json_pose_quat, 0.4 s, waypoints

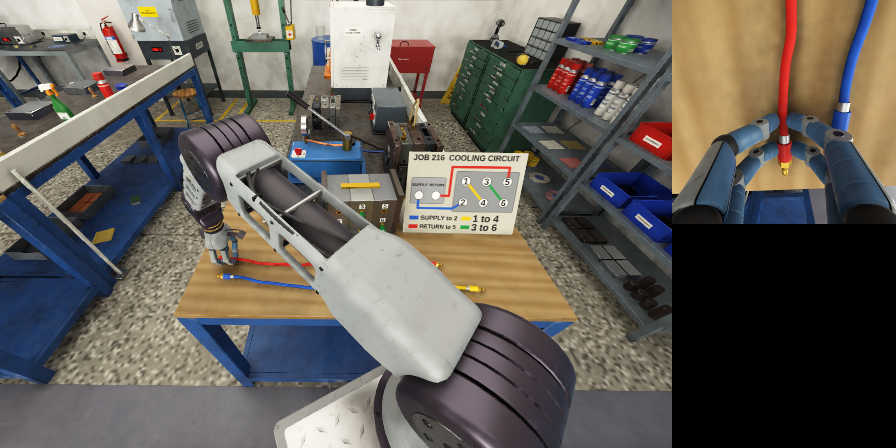R 822 262 843, 0 0 -100, -89 46 0, 5, tips 18 -12 147, 18 10 147, -18 14 146, -18 -13 146. Base. Head -25 45. Camera 176 156 1547, 64 -30 -71, -42 -91 0
{"arm": {"position": [0.822, 0.262, 0.843], "rotation": [0.001, -0.519, 0.854, -0.002], "gripper": 0.005, "thumb": [0.018, -0.012, 0.147], "index": [0.018, 0.010, 0.147], "middle": [-0.018, 0.014, 0.146], "ring": [-0.018, -0.013, 0.146]}, "base": [0.000, 0.000, 0.000], "head": [-0.437, 0.785]}

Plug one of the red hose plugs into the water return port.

{"arm": {"position": [0.820, 0.225, 0.883], "rotation": [0.000, -0.367, 0.930, -0.002], "gripper": 0.000, "thumb": [0.018, 0.016, 0.132], "index": [0.018, -0.028, 0.122], "middle": [-0.018, -0.022, 0.125], "ring": [-0.018, 0.023, 0.124]}, "head": [-0.439, 0.785]}
